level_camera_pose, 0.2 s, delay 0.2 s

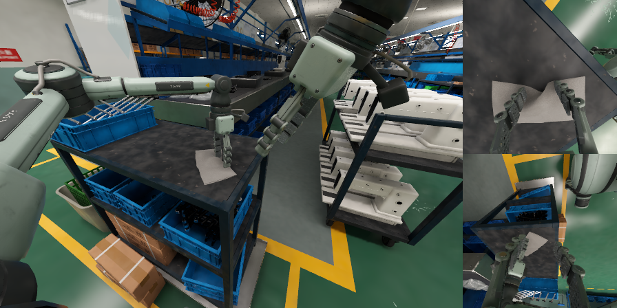R 85 130 271, -29 91 29, -70 0 -71, 61. L -33 296 474, -1 100 0, 46 0 -89, 62. Camera 1175, 0 51 86, 100 0 0
R521532318471591529430500429061 L492574369499600500546500411062

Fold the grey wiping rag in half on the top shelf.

R521533318470591529430500429061 L492575369500600500546500411090
